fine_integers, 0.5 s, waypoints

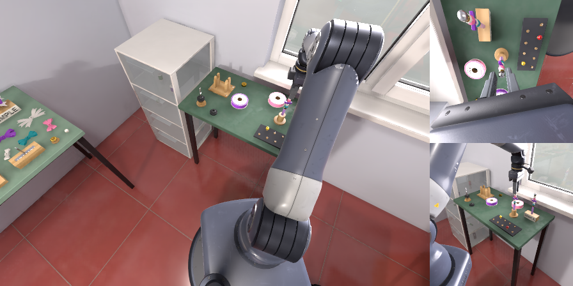R 575 -247 182, 0 0 -100, -94 35 0, 22. Base. Camera 10 145 755, 53 -6 -85, -11 -99 0
57546,-24705,18197,-17886,25809,14,2232,0,0,0

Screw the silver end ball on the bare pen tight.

57622,-24696,18166,-28846,12489,-32,2232,-8,2,-1
